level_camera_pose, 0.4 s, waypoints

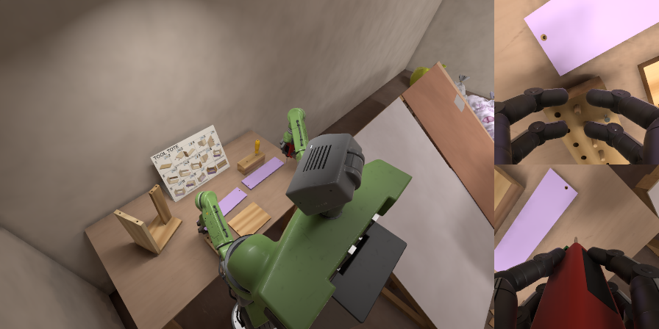R 275 932 971, 2 100 4, 100 -2 -7, 21, tips 19 -18 145, 18 19 146, -18 16 145, -18 -16 145. L -144 1087 556, 0 100 0, 95 0 30, 15, tips 18 16 131, 18 -16 130, -18 -16 131, -18 16 131. Base. Camera 1158, 3 74 68, 100 -3 0
R569733493502600504600498493021t500500500i500500500m500500500r500500500 L464772389500600500595500530015t500500500i500500500m500500500r500500500 B500500500

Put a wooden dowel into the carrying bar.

R569733493502600504600498493006t497534480i508451466m507452460r507548461 L464780389500600500595500530015t500500499i500499501
